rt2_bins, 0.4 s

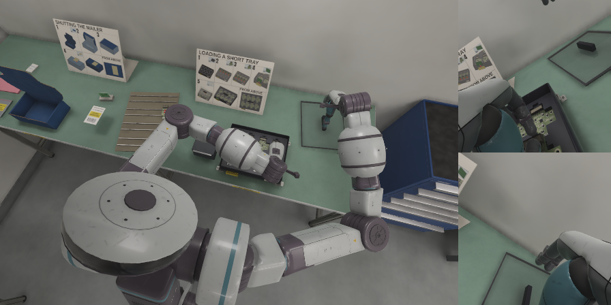R 788 -484 238, 0 0 -100, 100 0 0, 119, tips 21 -14 152, 30 130 154, 6 130 155. L 575 -302 78, 14 0 -99, -99 -8 -14, 0, tips 24 -43 133, 28 -71 135, 9 -55 81. Base. Camera 103 -201 1112, 39 11 -91, 25 -97 -1

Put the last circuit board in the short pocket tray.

0 128 128 128 128 128 128 0 128 128 128 128 128 128 128 128 128 128 129 119 128 127 131 255 128 128 128 128 128 128 128 128 128 128 128 128
